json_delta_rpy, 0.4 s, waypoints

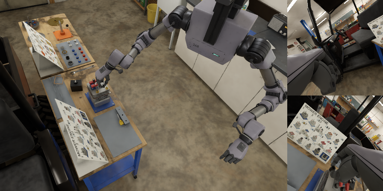R 441 -466 262, 0 -1 -100, 91 -42 0, 2, tips 14 35 124, 21 58 125, 5 44 69, -11 41 61, -27 38 56. L 436 359 280, 32 -14 -94, -94 9 -34, 0, tips 21 -44 80, 20 -47 125, 5 -44 74, -11 -40 66, -27 -37 60. Base. Camera 1036 167 1256, -55 -30 -78, -57 81 9

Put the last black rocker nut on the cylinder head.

{"right": {"position": {"x": -3.2, "y": -31.5, "z": 1.7}, "rotation": {"roll": 0.4, "pitch": -0.1, "yaw": 17.2}, "grip": 0.00, "thumb": {"thumb_x": 1.5, "thumb_y": 3.0, "thumb_z": -0.7}, "index": {"index_x": 0.0, "index_y": -2.9, "index_z": -0.9}, "middle": {"middle_x": 0.0, "middle_y": 0.0, "middle_z": -2.3}, "ring": {"ring_x": 0.0, "ring_y": 1.0, "ring_z": -1.7}, "little": {"little_x": -0.1, "little_y": 1.2, "little_z": -2.7}}, "left": {"position": {"x": 0.0, "y": -0.2, "z": -0.1}, "rotation": {"roll": 0.1, "pitch": 0.0, "yaw": 0.1}, "thumb": {"thumb_x": 0.0, "thumb_y": -0.5, "thumb_z": 0.4}, "index": {"index_x": 0.1, "index_y": 0.1, "index_z": 0.3}, "middle": {"middle_x": 0.0, "middle_y": 0.0, "middle_z": -0.1}, "ring": {"ring_x": 0.0, "ring_y": 0.0, "ring_z": -0.1}, "little": {"little_x": -0.1, "little_y": 0.0, "little_z": -0.1}}, "base": {"forward": 0.2, "left": -0.1, "turn_left": 0.0}}
